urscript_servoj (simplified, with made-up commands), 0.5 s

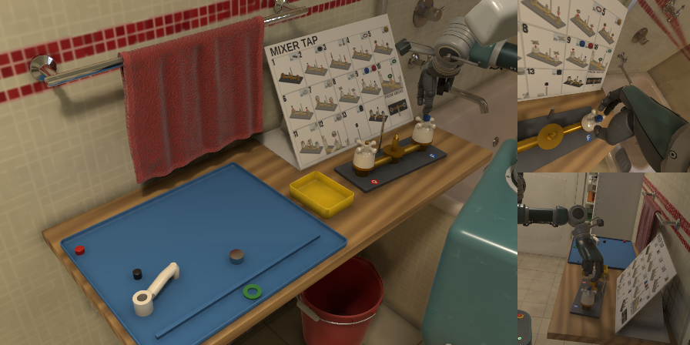R joints 97 107 -94 104 -124 75 -116, 357 -625 142, 0 0 -100, 44 -90 0, 28, tips 15 25 124, 24 68 125, 6 68 125, -10 40 66, -21 39 59. Torso joints 626. Base. Camera 49 486 698, 48 -67 -57, -81 -58 1
servoj([1.6950, 1.8730, -1.6473, 1.8180, -2.1719, 1.3134, -2.0204])
rq_move(180)
set_thumb([0.015, 0.025, 0.124])
set_index([0.024, 0.068, 0.125])
set_middle([0.006, 0.068, 0.125])
set_ring([-0.010, 0.040, 0.066])
set_little([-0.021, 0.039, 0.059])
set_torso([0.626])
set_base([0.000, 0.000, 0.0000])

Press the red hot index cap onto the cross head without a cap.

servoj([1.7098, 1.8355, -1.6271, 2.0215, -2.1736, 1.4157, -1.9310])
set_thumb([0.015, 0.026, 0.124])
